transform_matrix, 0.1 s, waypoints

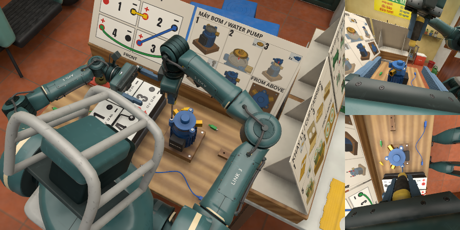R 437 19 319, 0 -1 -100, -99 -17 0, 29. L 465 129 243, 0 -100 -1, -100 0 1, 110. Base. Camera -98 -231 1163, 48 22 -85, 47 -88 3
right matrix: 0.168 -0.986 0.004 0.437 -0.986 -0.168 -0.013 0.019 0.013 -0.002 -1.000 0.319; gripper: 0.029
left matrix: 0.009 -1.000 0.000 0.465 -0.006 0.000 -1.000 0.129 1.000 0.009 -0.006 0.243; gripper: 0.110
base: 0.000 0.000 0.000

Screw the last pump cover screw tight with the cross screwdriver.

right matrix: 0.676 -0.737 0.007 0.437 -0.737 -0.676 -0.016 0.020 0.016 0.005 -1.000 0.319; gripper: 0.000
left matrix: 0.008 -1.000 0.000 0.464 -0.006 0.000 -1.000 0.129 1.000 0.008 -0.006 0.243
